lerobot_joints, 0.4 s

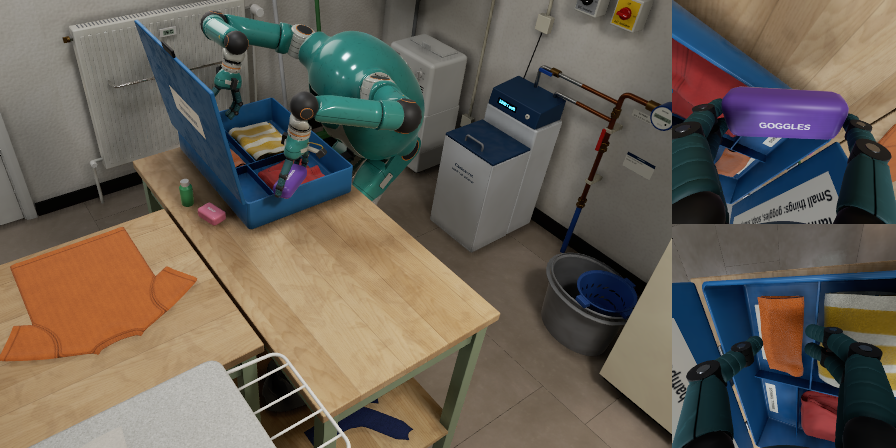R joints 132 51 -69 103 90 -97 -98, 531 -38 931, 31 0 -95, -95 0 -31, 47, tips 0 -33 146, 12 31 147, -12 31 147. L joints 135 97 -86 86 -68 95 55, 539 408 951, 10 -14 -99, 83 56 0, 126, tips 0 74 145, 12 -69 146, -12 -70 146. Torso joints 303. Base. Camera 1239 1571 1925, -46 -61 -64, -82 57 4
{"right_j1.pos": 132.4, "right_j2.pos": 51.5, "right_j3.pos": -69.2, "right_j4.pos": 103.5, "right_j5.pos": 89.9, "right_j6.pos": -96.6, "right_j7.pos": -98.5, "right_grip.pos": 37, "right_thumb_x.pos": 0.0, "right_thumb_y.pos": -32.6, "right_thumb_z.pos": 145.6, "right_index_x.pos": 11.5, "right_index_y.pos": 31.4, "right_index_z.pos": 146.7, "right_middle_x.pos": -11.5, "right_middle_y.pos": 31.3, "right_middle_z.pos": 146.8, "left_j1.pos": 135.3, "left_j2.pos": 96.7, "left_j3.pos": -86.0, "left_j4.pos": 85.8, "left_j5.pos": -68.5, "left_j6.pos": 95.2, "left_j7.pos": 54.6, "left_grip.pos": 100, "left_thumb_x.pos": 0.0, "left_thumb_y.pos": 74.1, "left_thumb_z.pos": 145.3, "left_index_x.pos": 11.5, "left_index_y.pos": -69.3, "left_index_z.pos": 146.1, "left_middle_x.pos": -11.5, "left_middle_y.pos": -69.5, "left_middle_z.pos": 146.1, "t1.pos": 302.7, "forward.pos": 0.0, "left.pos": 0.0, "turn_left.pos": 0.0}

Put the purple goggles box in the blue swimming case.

{"right_j1.pos": 132.4, "right_j2.pos": 51.5, "right_j3.pos": -69.2, "right_j4.pos": 103.5, "right_j5.pos": 89.9, "right_j6.pos": -96.6, "right_j7.pos": -98.5, "right_grip.pos": 37, "right_thumb_x.pos": 0.0, "right_thumb_y.pos": -32.8, "right_thumb_z.pos": 145.6, "right_index_x.pos": 11.5, "right_index_y.pos": 31.4, "right_index_z.pos": 146.7, "right_middle_x.pos": -11.5, "right_middle_y.pos": 31.5, "right_middle_z.pos": 146.8, "left_j1.pos": 135.9, "left_j2.pos": 93.7, "left_j3.pos": -85.5, "left_j4.pos": 89.1, "left_j5.pos": -70.1, "left_j6.pos": 93.1, "left_j7.pos": 76.0, "left_grip.pos": 88, "left_thumb_x.pos": 0.0, "left_thumb_y.pos": 49.0, "left_thumb_z.pos": 151.8, "left_index_x.pos": 11.5, "left_index_y.pos": -48.1, "left_index_z.pos": 149.9, "left_middle_x.pos": -11.5, "left_middle_y.pos": -49.4, "left_middle_z.pos": 149.9, "t1.pos": 302.8, "forward.pos": 0.0, "left.pos": 0.2, "turn_left.pos": 0.0}
